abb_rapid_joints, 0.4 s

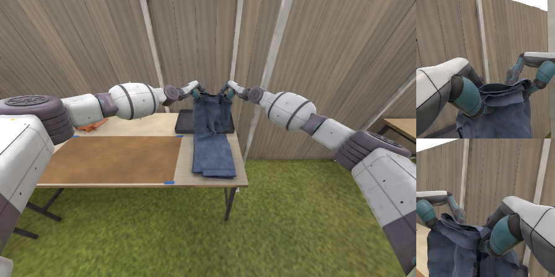R joints 77 36 -70 73 97 -15 2, 937 -76 1165, 33 64 -69, 81 18 56, 7, tips 19 35 154, 33 60 154, 6 65 155. L joints 94 34 -100 73 132 1 -14, 937 20 1165, 34 -64 -69, -81 18 -56, 7, tips 21 -36 155, 31 -63 155, 5 -64 156. Torso joints 564. Base. Head 0 42. Camera 120 0 1551, 74 0 -67, 0 -100 0
T_ROB_R: MoveAbsJ [77.1,36.5,-70.2,72.8,97.1,-15.1,2.2], vmax, fine, tool0;
T_ROB_R: g_MoveTo 6.6;
T_ROB_R: Set_thumb [19.5,35.3,154.4];
T_ROB_R: Set_index [33.0,60.1,154.2];
T_ROB_R: Set_middle [6.3,64.5,155.4];
T_ROB_L: MoveAbsJ [93.8,33.7,-99.7,73.3,132.2,0.6,-14.3], vmax, fine, tool0;
T_ROB_L: g_MoveTo 7.3;
T_ROB_L: Set_thumb [20.6,-35.6,154.7];
T_ROB_L: Set_index [30.9,-62.7,154.9];
T_ROB_L: Set_middle [4.9,-63.8,156.2];
Set_torso [563.6];
Set_base [0.0,0.0,0.0];
Set_head [-0.1,42.0];

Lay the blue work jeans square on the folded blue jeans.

T_ROB_R: MoveAbsJ [77.4,40.7,-76.6,79.7,89.8,-8.7,12.2], vmax, fine, tool0;
T_ROB_R: g_MoveTo 0.0;
T_ROB_R: Set_thumb [23.9,69.7,143.3];
T_ROB_R: Set_index [29.0,43.4,146.2];
T_ROB_R: Set_middle [7.0,54.2,149.9];
T_ROB_L: MoveAbsJ [94.6,36.4,-104.4,80.0,132.8,6.7,-14.1], vmax, fine, tool0;
T_ROB_L: g_MoveTo 0.0;
T_ROB_L: Set_thumb [23.9,-70.2,143.4];
T_ROB_L: Set_index [29.1,-44.3,146.6];
T_ROB_L: Set_middle [6.5,-51.7,149.8];
Set_base [-0.1,0.0,0.0];
Set_head [-0.1,41.9];
